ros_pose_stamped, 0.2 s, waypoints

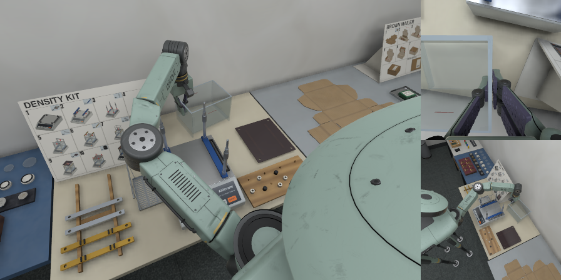R 813 -173 940, -1 -1 -100, 5 100 -1, 5. Base. Camera 207 156 1542, 51 -40 -76, -60 -80 1
pose: {position: {x: 0.8132, y: -0.1728, z: 0.9404}, orientation: {x: -0.027, y: -1.000, z: 0.005, w: 0.003}}
gripper: {position: 0.0048}
base: {forward: 0.0000, left: 0.0000, turn_left: 0.000}

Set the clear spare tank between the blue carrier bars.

pose: {position: {x: 0.8015, y: -0.1803, z: 0.9784}, orientation: {x: -0.032, y: -0.999, z: 0.022, w: 0.002}}
gripper: {position: 0.0000}
base: {forward: 0.0001, left: 0.0000, turn_left: 0.000}
